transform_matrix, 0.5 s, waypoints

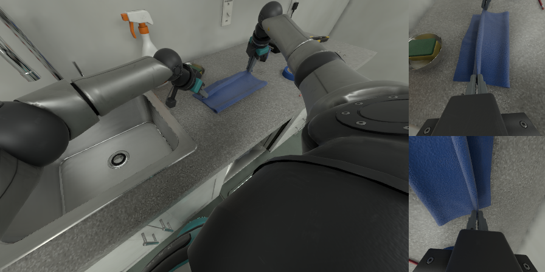R 465 -604 52, 30 -27 -92, 92 -18 35, 3. L 433 -311 49, 21 -62 -75, -96 -29 -3, 4. Camera 69 -44 378, 48 -36 -80, -59 -80 0
right matrix: 0.256 0.920 0.296 0.465 0.947 -0.179 -0.266 -0.604 -0.191 0.348 -0.918 0.052; gripper: 0.003
left matrix: 0.197 -0.957 0.213 0.433 -0.728 -0.289 -0.622 -0.311 0.656 -0.032 -0.754 0.049; gripper: 0.004

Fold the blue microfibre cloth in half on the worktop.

right matrix: 0.258 0.918 0.300 0.474 0.946 -0.177 -0.272 -0.607 -0.197 0.354 -0.914 0.038; gripper: 0.000
left matrix: 0.197 -0.957 0.215 0.442 -0.731 -0.290 -0.618 -0.308 0.654 -0.035 -0.756 0.032; gripper: 0.000
